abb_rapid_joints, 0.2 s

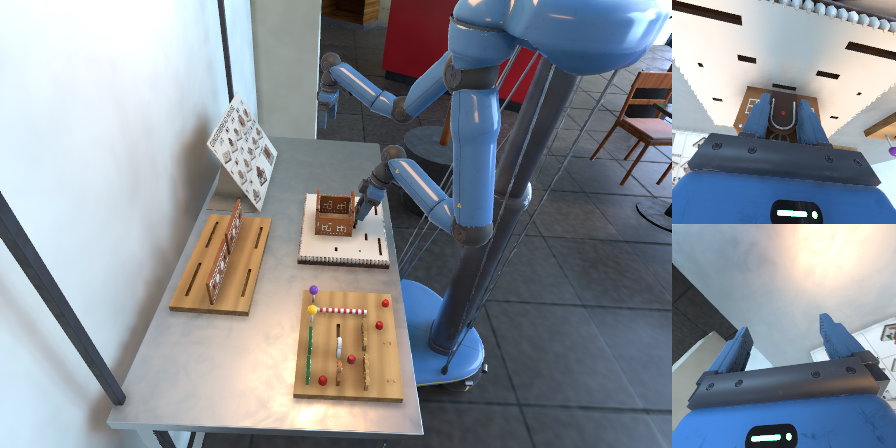R joints 4 28 88 0 -115 -4, 584 -255 184, 0 0 -100, 0 100 0, 94. L joints -36 -28 130 -17 -91 55, 298 138 91, 32 13 -94, -36 93 1, 39. Torso joints 786. Base. Camera 58 1104 872, 24 -72 -65, -93 -37 7
T_ROB_R: MoveAbsJ [4.5,27.8,87.5,0.0,-115.1,-4.5], vmax, fine, tool0;
T_ROB_R: g_MoveTo 94.0;
T_ROB_L: MoveAbsJ [-35.9,-28.0,129.8,-17.0,-90.9,55.1], vmax, fine, tool0;
T_ROB_L: g_MoveTo 38.9;
Set_torso [785.7];
Set_base [0.0,0.0,0.0];

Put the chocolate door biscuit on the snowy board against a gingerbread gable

T_ROB_R: MoveAbsJ [4.5,27.8,87.4,0.0,-115.1,-4.5], vmax, fine, tool0;
T_ROB_L: MoveAbsJ [-35.4,-27.8,128.2,-16.8,-89.1,55.1], vmax, fine, tool0;
T_ROB_L: g_MoveTo 0.5;
